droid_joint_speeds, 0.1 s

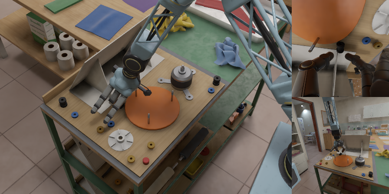R joints 17 44 8 112 -21 4 -79, 747 -111 75, 34 0 -94, 4 100 1, 34, tips 0 -32 175, 30 123 158, 0 24 177, -30 123 158. Torso joints 630. Camera 212 578 1102, 33 -55 -77, -86 -51 0

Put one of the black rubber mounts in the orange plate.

[-0.08, 0.12, -0.09, -0.02, -0.01, -0.13, 0.03, 0.77, 0.000, 0.000, 0.000, 0.000, 0.000, 0.000, 0.000, 0.000, 0.000, 0.000, 0.000, 0.000, 0.001]
